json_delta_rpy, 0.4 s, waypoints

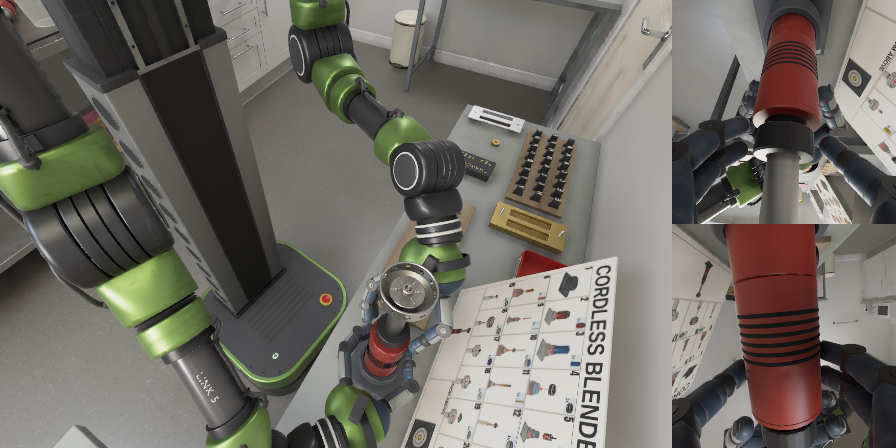R 477 -82 899, -20 97 -13, -98 -20 0, 53, tips 0 -36 146, 12 34 146, -12 34 146. L 476 -72 953, -1 -64 -77, 100 1 -2, 59, tips 0 39 145, 12 -37 147, -12 -38 147. Base. Camera 521 -265 1434, -38 47 -79, 78 63 0

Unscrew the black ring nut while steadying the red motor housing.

{"right": {"position": {"x": 0.9, "y": -0.3, "z": -0.1}, "rotation": {"roll": -0.4, "pitch": -0.2, "yaw": 7.0}, "grip": 0.30, "thumb": {"thumb_x": 0.0, "thumb_y": 16.5, "thumb_z": -2.9}, "index": {"index_x": 0.0, "index_y": -14.6, "index_z": -2.5}, "middle": {"middle_x": 0.0, "middle_y": -14.5, "middle_z": -2.6}}, "left": {"position": {"x": 2.6, "y": -0.1, "z": 2.7}, "rotation": {"roll": -0.5, "pitch": -1.0, "yaw": -13.5}, "grip": 0.48, "thumb": {"thumb_x": 0.0, "thumb_y": 0.9, "thumb_z": 0.0}, "index": {"index_x": 0.0, "index_y": -0.3, "index_z": 0.0}, "middle": {"middle_x": 0.0, "middle_y": -0.3, "middle_z": 0.0}}, "base": {"forward": -0.1, "left": 0.1, "turn_left": 0.0}}
